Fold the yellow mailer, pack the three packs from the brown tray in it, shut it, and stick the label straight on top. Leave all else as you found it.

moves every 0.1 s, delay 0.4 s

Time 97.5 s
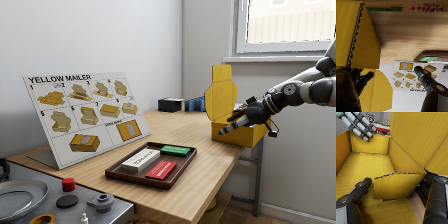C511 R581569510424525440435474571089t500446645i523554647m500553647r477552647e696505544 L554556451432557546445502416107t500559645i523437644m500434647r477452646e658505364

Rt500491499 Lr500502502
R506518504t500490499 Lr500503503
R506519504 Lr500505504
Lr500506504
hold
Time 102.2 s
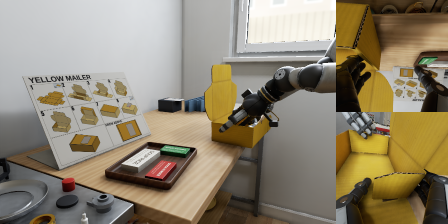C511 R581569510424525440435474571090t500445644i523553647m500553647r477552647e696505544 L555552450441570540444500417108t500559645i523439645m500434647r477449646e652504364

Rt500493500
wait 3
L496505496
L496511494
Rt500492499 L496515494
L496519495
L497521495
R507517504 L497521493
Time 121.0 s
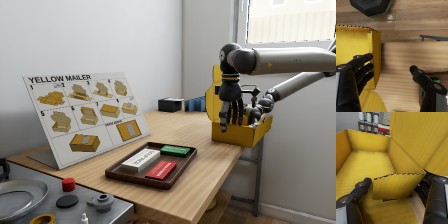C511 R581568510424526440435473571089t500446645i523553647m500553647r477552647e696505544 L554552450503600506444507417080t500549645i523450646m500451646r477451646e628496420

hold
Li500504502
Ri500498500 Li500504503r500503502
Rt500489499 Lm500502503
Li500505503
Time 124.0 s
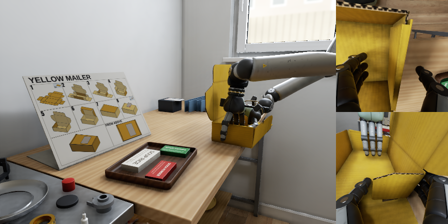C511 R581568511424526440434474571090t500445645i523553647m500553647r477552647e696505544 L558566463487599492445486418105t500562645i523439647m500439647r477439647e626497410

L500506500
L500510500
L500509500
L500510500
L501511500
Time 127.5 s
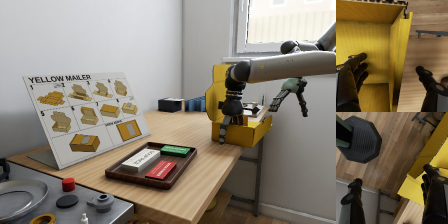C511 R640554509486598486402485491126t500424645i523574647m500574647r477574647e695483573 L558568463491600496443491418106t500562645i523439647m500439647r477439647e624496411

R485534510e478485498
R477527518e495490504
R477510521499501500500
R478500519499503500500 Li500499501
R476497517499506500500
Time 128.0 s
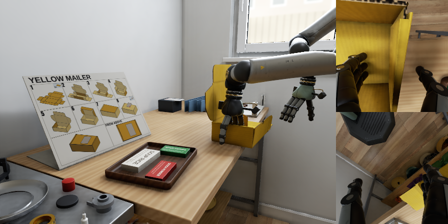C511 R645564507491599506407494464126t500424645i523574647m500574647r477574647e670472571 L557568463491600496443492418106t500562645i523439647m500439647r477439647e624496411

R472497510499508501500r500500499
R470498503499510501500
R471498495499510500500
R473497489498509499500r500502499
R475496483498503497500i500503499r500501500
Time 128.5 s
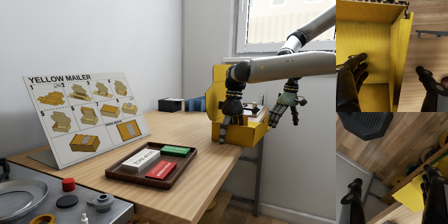C511 R632568517492599506405494470126t500424645i523574647m500574647r477573647e670469573 L558568463491600496443491418105t500562645i523440646m500439647r477439647e624496411

R477496479498495496500i500504498
R482497483498486496500i500505498e479494485
R489498492498480496500
R493500495498477497500i500504499
R495502494499476498500
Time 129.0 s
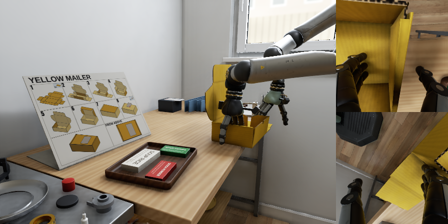C511 R617566512495600504402496481126t500424645i523571648m500574647r477574646e659470564 L558568463491599495443491418105t500562645i523439646m500439647r477439647e624496411

R497501495500484499500
R499500498500493500500
R500500500i500499500
Li500499502
Ri500498500
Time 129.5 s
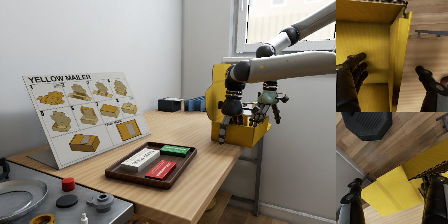C511 R612566507500600500416500446126t500424645i523576646m500574647r477574647e653467560 L557568463491599496443491418105t500562645i523439646m500439647r477439647e624496411

hold
Ri500499500
hold
Ri500499501
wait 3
R500501501i500498501 Li500499502
hold
R501501501
Li500500502
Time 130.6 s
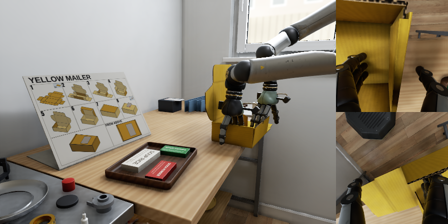C511 R612566507500600500417500444126t500424645i523575646m500574647r477574647e653467560 L557568463491600496443491418105t500562645i523439646m500439647r477439647e624496411

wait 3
Ri500498500 B500501499
R501500501 L504511500 B501502498
L505511499496497505500 B502503497
R501500501500499500500 L505511499i500499501 B502504497
R501500501 L505511499496497505500 B502505496
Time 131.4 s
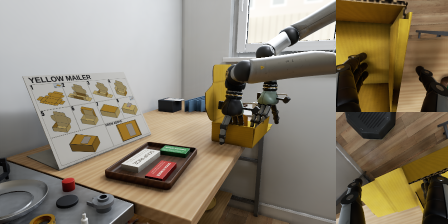C511 R612566507500600500417500444126t500424645i523574647m500574647r477574647e653467560 L557568463491600496443492418105t500562645i523439647m500439647r477439647e624496411

R502500501500499500500i500501500 L506511499 B502506494
R502500502500498500500 L507511499497496505500 B503507493
R503500502500498500500 L508511499i500499501 B504508493
R503500502500498500500 L508511499496496505500 B504509492
R503501502500498500500 L508511499496496505500 B504510491
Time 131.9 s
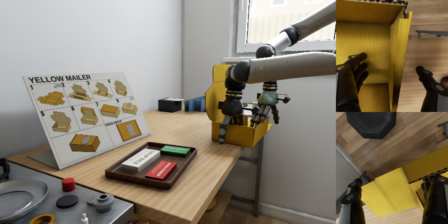C511 R612566507500600500417500445126t500424645i523572647m500574647r477574647e654467560 L557568463491600495443491418106t500562645i523439647m500439647r477439647e623497410

R503500503500498500500 L509510499496496505500 B505511490
R504500503500498500500 L510510499496496505500 B505512490
R504500503500498500500 L510510499496495505500 B505512489
R505500503500497500500 L511510499496495505500 B506513488
R505500503500497500500 L511510499496495505500 B506514488
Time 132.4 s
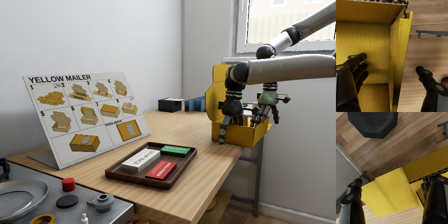C511 R612566507500600500417500444126t500424645i523574646m500574647r477574647e655467559 L557568463491600496443492418106t500562645i523439646m500439647r477439647e622500408

R504500503500497500500 L511510499 B506514488
R504500503500497500500 L511510499497495505500 B506514487
R504500503500497500500 L511510498497495505500i500498502 B506514487
R505500504 L512510499496495506500 B507515486
R505500504500498500500 L512510499496495506500 B507516486
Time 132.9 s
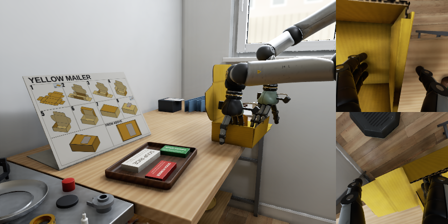C511 R612566507500600500417500444126t500424645i523574647m500574647r477574647e657466558 L558568463492600495443491418106t500562645i523440646m500439647r477439647e620502406

R505501504500497500500 L512511499496495505500 B507516486
R505501504500497499500 L512511499496495505500 B507516486
R505500504500497499500 L512511499496495505500i500497501 B506515486
R505500504500497500500 L512510499496495505500 B506515486
R506500504500497500500 L512510499496495506500 B507515486
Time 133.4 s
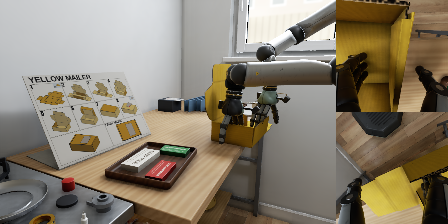C511 R612566507500600500417500444126t500424645i523574647m500574647r477574647e659466555 L558568463491600496443492418106t500562645i523440646m500439647r477439647e617505402

R506500504500497500500 L512510499495496506500i500496501 B507515486
R505500504500497500500 L511510499495496505500i500495501 B506515486
R504500504500497500500 L511510500496495505500 B506515487
R504500503500497500500 L511510500i500494501 B506514488
R505500503 L511510500496496506500 B506513488
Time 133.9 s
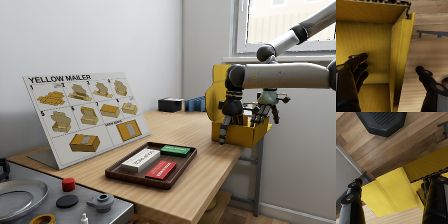C511 R613566508500600500417500444126t500424645i523574646m500574647r477574647e662465553 L558568464491600496443492418106t500562645i523441646m500439647r477439647e614507400

R504501503500498500500i500501500 L511510499496496506500 B506512489
R504501503500497500500 L510510500496496505500i500493501 B505512489
R504500503 L509510500496496505500 B505512489
R504500503500498500500 L509510500496496506500 B505511490
R503500502500498500500i500499501 L508511500496496506500i500491500 B504509492
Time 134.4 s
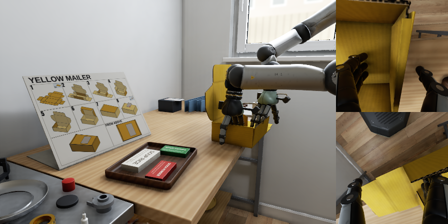C511 R613566508500600500417500445126t500424645i523574647m500574647r477574647e664464550 L558568464491600496443492418106t500563645i523441647m500439647r477439647e610509397

R502500502500498500500 L507511500 B503509492
R502500502i500498501 L507511500496496506500i500491500 B503508493
R503500502500499500500 L507510500i500490500 B503507494
R502500502500499500500 L506511500 B503505495
R502500502500499500500 L505511501 B502505495
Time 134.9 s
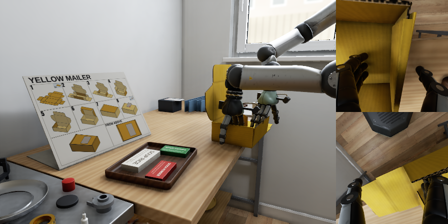C511 R613566507500600500417500444126t500424645i523575647m500574647r477574647e665464548 L558568464492600496443492418106t500563645i523441647m500439647r477439647e607510395

R501500502500499500500i500499500 L505511501496497505500i500489500 B502504496
Li500489499 B501503497
R501500501 Li500488499
Ri500500499 L503510502
L503509502i500488499
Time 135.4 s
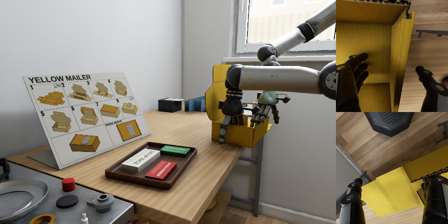C511 R613566508500600500417500445126t500424645i523574647m500574647r477574647e666463547 L558568464492600496442492419106t500562645i523441647m500439647r477439647e606510394

L503508502
Li500486498
L503508501496498506500
R500500500
Ri500501500 Li500485497
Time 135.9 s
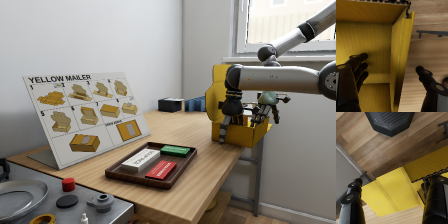C511 R613566508500600500417500445126t500424645i523573646m500574647r477574647e666463547 L558568464492600496443492418106t500562645i523441647m500439647r477439647e606510393

Li500484497
hold
Li500484497
R499496502t500502500i500497500m500498499r500498500
R495480507502502503500t500506500i500494500m500494499r500494500 Li500483497
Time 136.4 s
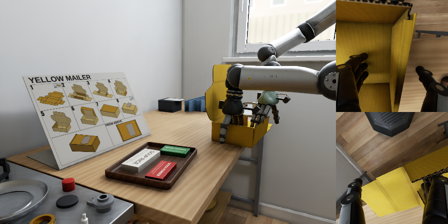C511 R613566508500600500417500445126t500424645i523574646m500574647r477574647e667463547 L558567464491599495443491418106t500562645i523441647m500439647r477439647e605510393

R491463513503503506500t500509500i500491500m500492499r500491500 Li500483496
R492456517505503508500t500510500i500490500m500491500r500490500 L503508502
R500463517507500509500t500510500i500489500m500490500r500490500 Li500483496
R524482514511491512500t500508500i500489500m500489500r500490500 L503508502
R543500510514484514500t500507499i500489500m500489500r500489500 Li500483497
R540506506512487511500t500506499i500489500m500489500r500489500 Li500483497
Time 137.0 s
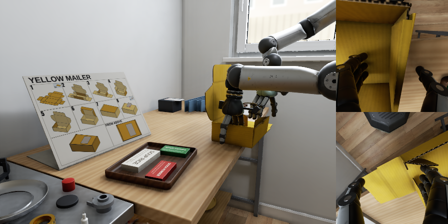C511 R610553513492600505415496448115t500433645i523564647m500565647r477565647e670457551 L558567463491599495443491418106t500562645i523440647m500439647r477439647e605510393

R528506505509491507500t500506499i500489500m500489500r500489500
R520507503507493506500t500507500i500489500m500488500r500489500
R518507502506493506500t500509500i500488500m500488500r500489500 L501509500i500487497
R519506503506493506500t500510500i500488500m500488500r500488500 L502509501i500488498
R517509504506495506500t500510500i500488500m500488500r500488500e537500490 Li500490498
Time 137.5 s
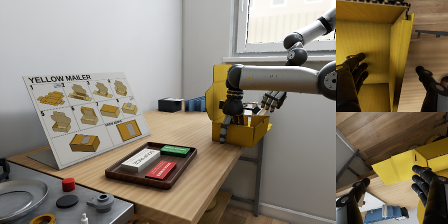C511 R625550518471593521428493431088t500443645i523548647m500549647r477549647e697454554 L558567464490599495444490418106t500562645i523436646m500439647r477439647e605510393

R515514505506496506500t500510500i500495500m500490500r500489500e528507489 Li500491499
R514518507506497505500t500510500i500495500m500495500r500495500e520512489 Li500492499
R512518507507497506500t500510500i500496500m500496500r500496500e512517489 Li500492499
R512520505507497506500t500511500m500498500e510519489 Li500492499
R514528506509495509500t500501500i500499500e508527485 Li500493499
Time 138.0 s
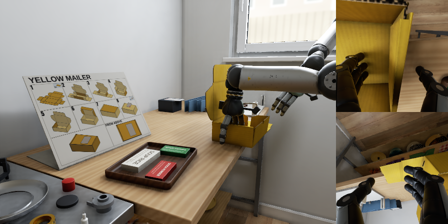C511 R634555520459587527437494423059t500455645i523532647m500531647r477532647e717453550 L558568464491599495443491418106t500562645i523435646m500439647r477439647e605510393

R516542508512493513500t500509498i500494499m500494499r500494499e502539479 Li500494499
R511548507515491515500t500502500i500499500m500499500r500499500e493548475
R499550503515489517500t500505500m500501500e484554470 Li500495500
R488543501512490516500i500502500r500503500e485550467
R480524506507494510500r500501500e491529479 L501509500i500495500
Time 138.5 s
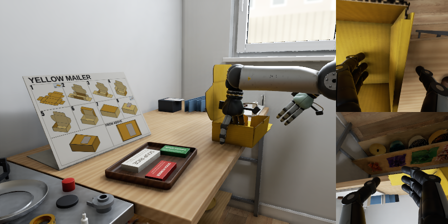C511 R642569524445576536444498417044t500465645i523528647m500527647r477527647e721466542 L558568464491599496443491418106t500562645i523436646m500439647r477439647e605510393

R477509511r500501500 Li500495501
R475503514 Li500496501
R478498513499500500500
R487486508497499501500 Li500497501
R496474503495497502500
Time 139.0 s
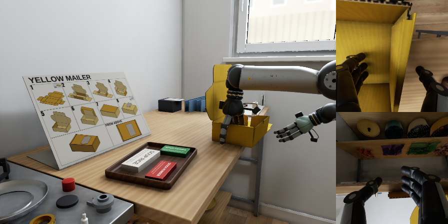C511 R636586528426555539455503411040t500470645i523528646m500528646r477528647e715484531 L558568464491599496443491418106t500563645i523437646m500439647r477439647e605510393

R499470500493495503500 Li500498501
R498469499490494503500
R494466495487494500500 Li500499501
R490464491485493496500
R486464487484493491500 Li500499502
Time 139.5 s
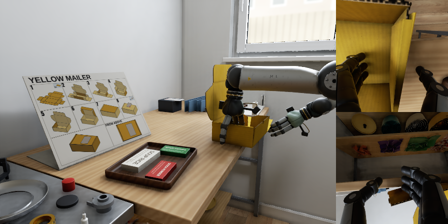C511 R630577531423555532459496409040t500470645i523528646m500528646r477528647e717476537 L558568464491600496443491418106t500563645i523437646m500439647r477439647e605510393

R483467484484494486500
R480470482485495482500e493467515 Li500499502
R480474481486496479500e480477515
R478477482487498478500e467487515
R478483484488500478500e456495515 Li500500501
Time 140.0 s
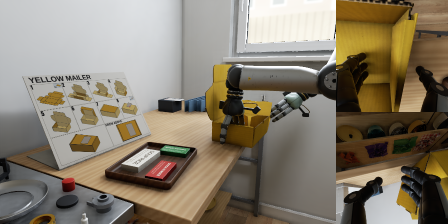C511 R625559526428569508466475409040t500470645i523528646m500528647r477528647e723455546 L558568464491599496443491418106t500563645i523438646m500439647r477439647e605510393

R475486491492501482500
R473488498495502486500
R473490500496503488500 Li500501502
R472490499496503489500
R472491497497502489500
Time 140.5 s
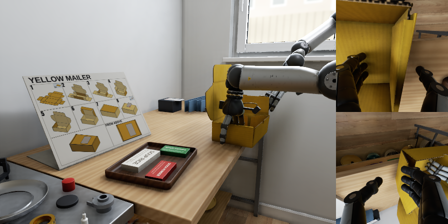C511 R614548517456589489458469415040t500470645i523528646m500528647r477527647e706448554 L558568464491600496443491418106t500563645i523438646m500439647r477439647e605510393

R474494494499502489500 Li500501502
R477499486502502489500i500501501
R481506479504501489500
R484511478506500490500 Li500502502
R485515479507500490500
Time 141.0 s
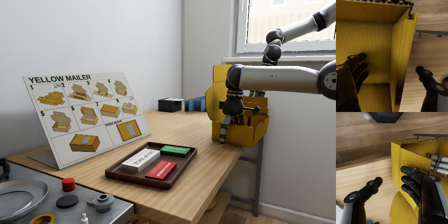C511 R600544516475595485449473419040t500470645i523527646m500528646r477528647e682449555 L558568464491600496443491418106t500563645i523438646m500439647r477439647e605510393

R488520482508500492500i500504501
R491523487508501495500i500506501
R496527493508501497500e476511484
R500528499506500500500i500506501e487510489 Li500503503
R504530503504500502500t500503500i500505501e502514495
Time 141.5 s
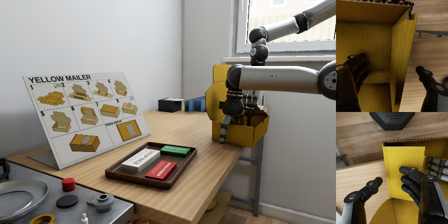C511 R593550507492600495445491417039t500470645i523524646m500527646r477528647e656453547 L558568464491600496443492418106t500563645i523438646m500439647r477439647e605510393

R507528509503500503500t500504499i500500501m500499500r500498500e513518499 Li500503503
R506522510t500506498i500495499m500497499r500497499 Li500504503
R504519507500500500500t500501500i500497500m500499500r500501500
R502511503r500501500 Li500505502
Rm500501501 Li500505502
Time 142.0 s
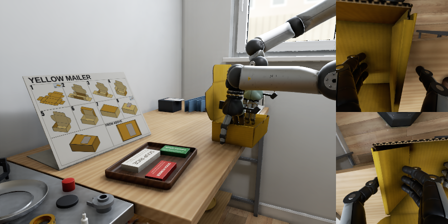C511 R593563507492600505444500417041t500470645i523530647m500528646r477528647e653460543 L558568464491600496443492418106t500563645i523437646m500439647r477439647e605510393

R500501500i500499500 L501509499
Li500505502
Rt500502500m500498500r500499500
R501500502t500505500i500499500m500494500r500495500 Li500505502
R502500503m500499500 Li500505502
Rt500505500r500501500
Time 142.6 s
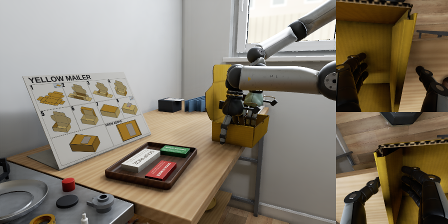C511 R594568509492600504444499417040t500471645i523528647m500528647r477527646e654462543 L558568464491600496444492418106t500563645i523438647m500439647r477439647e605510393

Rt500505500r500501500
Rt500505500 L500508498i500506503
R500500501t500505500
Rt500505500
Rt500505500
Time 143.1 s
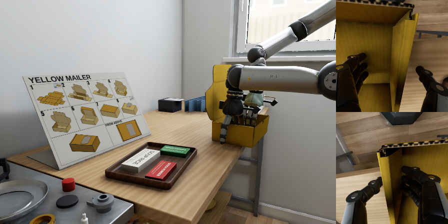C511 R595568510492600504444499417035t500476645i523529647m500528647r477527647e655462543 L559568464491600496444492418106t500563645i523439646m500439647r477439647e605510393

Rt500505500
Rt500505500
Rt500505500
Rt500505500
Rt500506498i500495499m500495499r500495499 Li500507503
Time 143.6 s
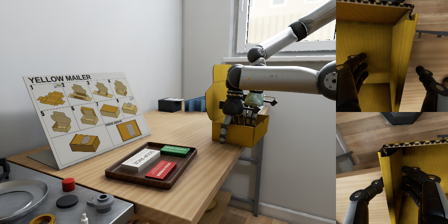C511 R595568510492600504444499417028t500482645i523529647m500529647r477528647e655462543 L558568464491600496444491418106t500563645i523438646m500439647r477439647e605510393

Rt500517491i500488497m500487497r500488497
Rt500527483i500481494m500480494r500481494
Rt500529481i500480494m500479493r500480494
Rt500529481i500481494r500481494
Rt500527483i500486496m500486496r500486496
Ri500491498 Li500507502
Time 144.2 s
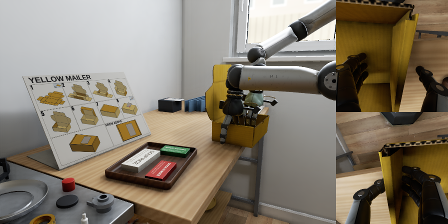C511 R595568510492600504444499417022t500488644i523528647m500527647r477526647e655462543 L558568464491600496444491418106t500563645i523438646m500439647r477439647e605510393

Rt500524486
Ri500490497r500490497
R497497495502500498500t500514492i500494498m500495498r500494498
R497497495506500494500t500501499i500499500m500499500r500499500 Li500505503
R497498495507500494500t500499499i500501500m500501500r500500499
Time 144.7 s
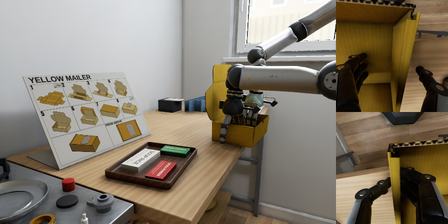C511 R596569511493600505444500417004t500495641i523516644m500516644r477516644e655462543 L559568465491600496443491418106t500563645i523440647m500439647r477439647e605510393

R497498496504500497500t500500499r500501500
Rt500501499i500502500m500502500r500502500
Rt500502498r500502500
Rt500499498i500505500m500505500r500505500
R499499498t500487500i500510501m500510501r500510501
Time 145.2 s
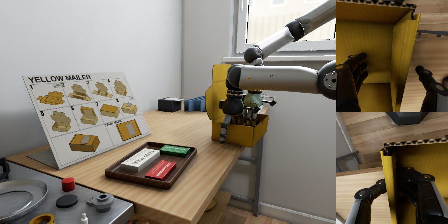C511 R595568511499599512444510418008t500491643i523517645m500517645r477516644e648463539 L558568464491599496444491418106t500563645i523439646m500439647r477439647e605510393

R499494499498500500500t500478501i500514502m500514502r500514502 L500509498
R498485501495500501500t500474501i500516502m500515502r500515502
R498478504494500502500t500480501i500515501m500514501r500515501 Li500507502
R499476505493500502500t500485501i500514500m500514500r500514500
R499476506494500501500t500488501i500513500m500513500r500513500
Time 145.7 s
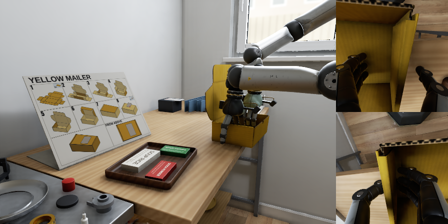C511 R595568510499599512444510418022t500484643i523524645m500524645r477524645e648462539 L558568464491600496444491418106t500563645i523439647m500439647r477439647e605510393

R499476507495500500500t500488501i500512500m500513500r500513500
R501480509496500500500m500508500r500508500
R504484514497500500500i500504500m500504500r500504500 Li500506503
R508491516497500500500i500501500m500500499r500499500
R510496519497500500500i500498500m500498500
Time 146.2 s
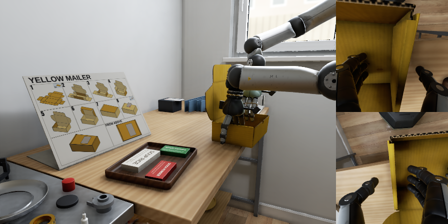C511 R594556512497600501444499417069t500458645i523545647m500545647r477545646e655456546 L559568465491600496444492418106t500562645i523440646m500439647r477439647e605510393

R509500517497500500500r500497500
R505503509i500497500m500498500
R501504502
Rm500499500
Li500506503
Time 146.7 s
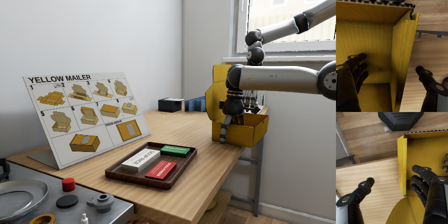C511 R598550521496600495444494417080t500451645i523550647m500549646r477549646e664452551 L559568465491600496444491418106t500563645i523439646m500439647r477439647e605510393

hold
hold
hold
hold
R499500499
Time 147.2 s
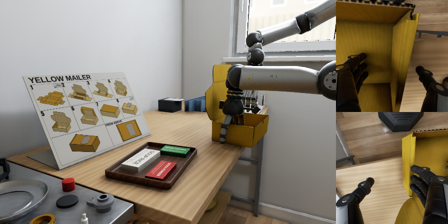C511 R599551522496600494444493417079t500451645i523548647m500548646r477548646e664453551 L559568465491600496444492418106t500563645i523439646m500439647r477439647e605510393

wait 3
R499502499 Li500507503
R497507499
R497512499
R498516500
R499519501
Rr500501501
R501517502503501498500 L499511498
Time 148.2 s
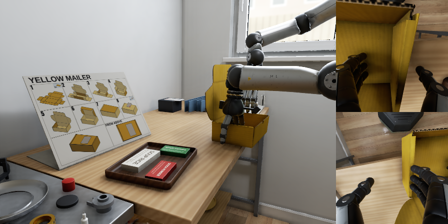C511 R598553521496600493444492417079t500451645i523548646m500547646r477547646e664454550 L559568465491600496444492418106t500563645i523439647m500439647r477439647e605510393

R500518501m500501502r500502502 L499512498
R500518501i500500502m500501502 Li500506502
R500519501 Li500505502
hold
Ri500500503r500502502
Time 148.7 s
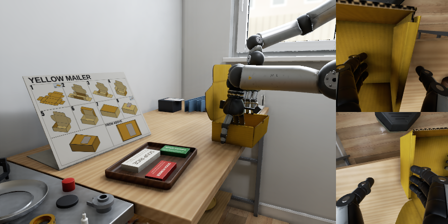C511 R598554521493599490446488417079t500451645i523548645m500547645r477547646e666455550 L559567465490599496444491417106t500563645i523440647m500439647r477439647e604510393

R500519500m500501503
R500520500
hold
Rr500503501
hold
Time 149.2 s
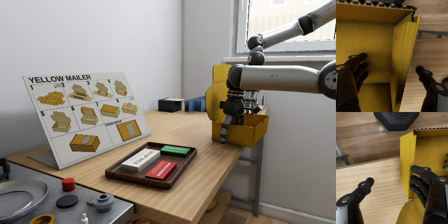C511 R598554521492599489446486417079t500451645i523548646m500547646r477547646e667455551 L559568465490599496444492417106t500563645i523440647m500439647r477439647e604510393

Ri500499502 Li500504502
hold
R500516500t500503500i500497501m500498501r500498501 Lt500497500i500505501m500503500r500503500
R500509499507501496500t500505500i500495500m500496500r500495500 Lt500494500i500507500m500507500r500507500
R499501499508501497500 Lt500490500i500510501m500510500r500510500
R499493499507501498500i500495500m500495500r500495500 Lt500490500i500514502m500512500r500511500
R498491495507501500500i500494501m500495500r500495500 Lt500492500i500516502m500514501r500511500
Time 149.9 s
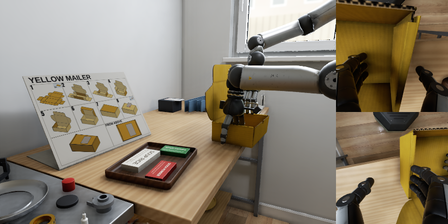C511 R598554522492599489446486417079t500451645i523548646m500548647r477547647e667455551 L559568464490599496444492417105t500562645i523439646m500439646r477439647e604510393

R496495487507501502500t500502500i500499500m500495500r500501500 Lt500494500i500510502m500508501r500505500
R495501481507501504500t500504500i500501500m500495500r500502500 Lt500495500i500510502m500507501r500504500
R494504480507501505500t500504500m500495500 Lt500495500i500510502m500507501
R495507482508500506500t500504500m500495500 L498501495t500499500
R497513487508500508500t500505500m500495500 L499485496
